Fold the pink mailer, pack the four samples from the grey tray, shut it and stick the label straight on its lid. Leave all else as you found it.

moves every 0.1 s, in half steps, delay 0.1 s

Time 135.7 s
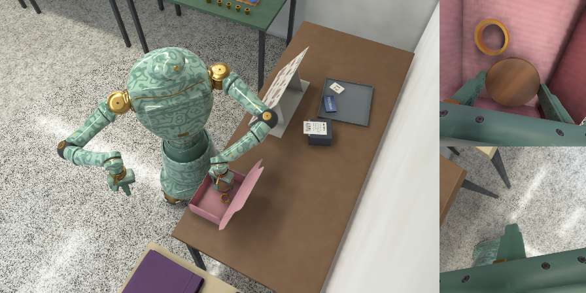C558 R368889430506597475404499473000e302857473 L475924454501600501413500548086e529849496

L500514503
L500506500
L500502500500500500514
L500500500500500500509
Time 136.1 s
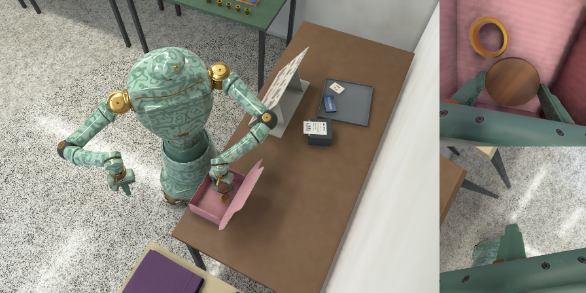C558 R368889430506597475404499473000e302857473 L475926454501600501413500548086e529851496

hold
hold
hold
hold
L499476502
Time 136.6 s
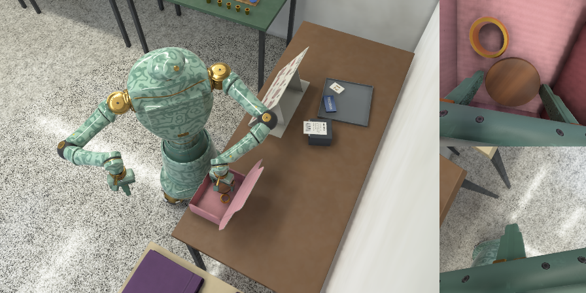C558 R368889430506597475404499473000e302857473 L475927454501600501413500548095e529851496

L499450502
L500420500
L502404501
L508396509
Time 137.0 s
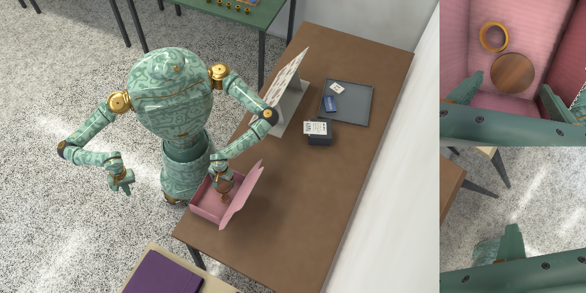C558 R368889430506597475404499473000e302857473 L475912454501600500412501548095e531842497

L516400521
L536416541500496500500
L554434558501490498475
L567452569503486500500
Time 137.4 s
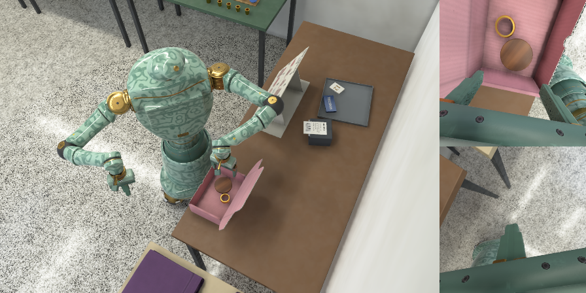C558 R368889430507597475404500473000e302857473 L480895460501600499412501547093e535832502

L571466574503484500500
L572472576501484498500
L574472577501484498500
L574472580503484500500
